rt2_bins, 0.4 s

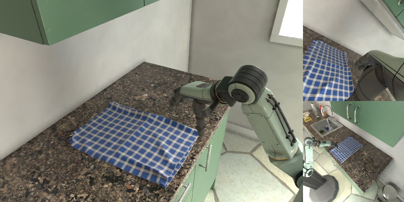R -4 467 192, 9 20 -97, 40 89 22, 115, tips 19 -13 148, 27 125 149, 5 126 150, -16 127 146. Camera -571 223 681, 68 46 -57, 54 -84 -3

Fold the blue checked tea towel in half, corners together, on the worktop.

1 128 128 128 128 128 128 1 128 128 128 128 128 128 128 128 128 128 128 128
